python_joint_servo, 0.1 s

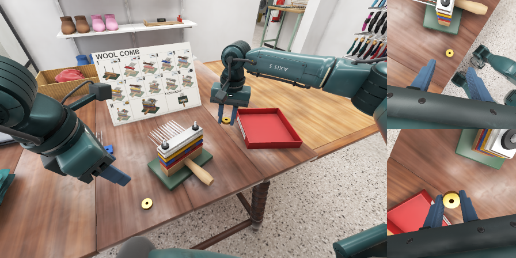R joints 93 46 -92 86 -88 90 -108, 520 -256 132, -1 0 -100, 51 86 0, 28. L joints 114 43 -100 129 -80 66 23, 355 67 204, 15 -30 -94, -89 -46 0, 57. Torso joints 330. Base. Camera 110 -24 489, 73 -21 -65, -28 -96 0
right.servo_j([1.619, 0.796, -1.605, 1.507, -1.532, 1.577, -1.891])
right.gripper.move(0.028)
left.servo_j([1.990, 0.749, -1.743, 2.252, -1.391, 1.150, 0.398])
left.gripper.move(0.057)
torso.move(0.330)
base.move(0.000, 0.000, 0.000)

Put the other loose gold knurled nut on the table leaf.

right.servo_j([1.560, 0.797, -1.684, 1.505, -1.569, 1.451, -1.892])
right.gripper.move(0.000)
left.servo_j([2.008, 0.746, -1.757, 2.251, -1.382, 1.141, 0.395])
torso.move(0.329)
